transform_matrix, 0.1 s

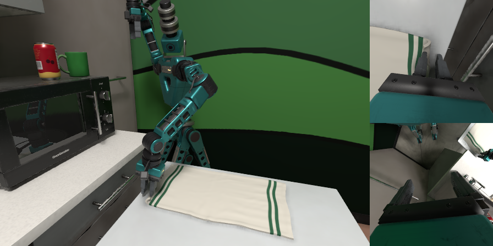R 281 34 1362, 0 0 -100, 0 100 0, 94. L 403 540 769, 11 -11 -99, 72 -68 16, 24. Camera 574 1191 1259, -43 -85 -31, -89 45 0
right matrix: -1.000 0.000 0.000 0.281 0.000 1.000 0.001 0.034 0.000 0.001 -1.000 1.362; gripper: 0.094
left matrix: 0.687 0.718 0.112 0.403 0.726 -0.678 -0.114 0.540 -0.006 0.159 -0.987 0.769; gripper: 0.024

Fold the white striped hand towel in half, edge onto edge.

left matrix: 0.687 0.700 0.193 0.404 0.726 -0.660 -0.191 0.538 -0.006 0.272 -0.962 0.794; gripper: 0.027
